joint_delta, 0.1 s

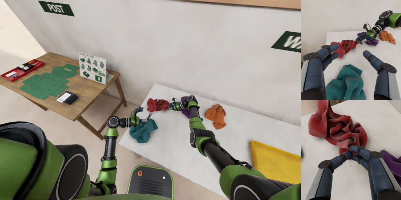R joints 3 33 47 50 -93 16, 693 -94 79, 46 48 -74, 77 -63 7, 0, tips 0 -3 141, 12 5 144, -12 4 143. L joints 10 -16 121 73 -87 29, 493 101 247, 81 -48 -35, -51 -86 0, 60, tips 0 39 146, 12 -38 147, -12 -38 147. Torso joints 685. Base. Head 8 52. Camera 108 10 904, 61 9 -79, 14 -99 0

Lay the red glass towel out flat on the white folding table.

R500500502500498501500t500519487i500483491m500484491 L500500501500500501501t500500500i500500500m500500500 T525 B500500500
